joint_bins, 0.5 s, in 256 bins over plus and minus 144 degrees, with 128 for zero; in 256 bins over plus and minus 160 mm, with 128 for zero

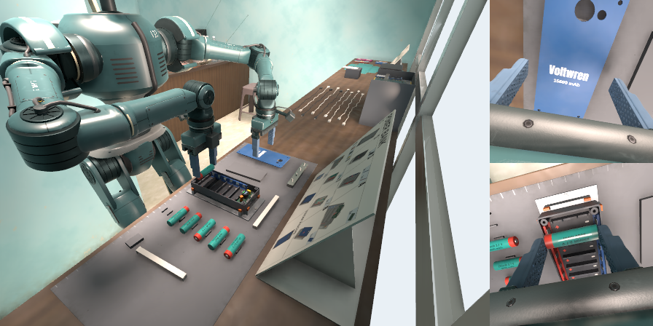R joints 78 25 -89 112 -101 90 -93, 368 -43 83, 0 0 -100, 0 100 0, 64. L joints 76 51 -91 109 -103 81 57, 424 216 43, 0 0 -100, -4 -100 0, 100. Torso joints 430. Base. Camera 754 -465 462, -43 72 -54, 85 52 2

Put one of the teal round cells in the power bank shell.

127 128 127 127 126 127 128 137 128 128 128 128 128 128 128 231 128 128 128 128
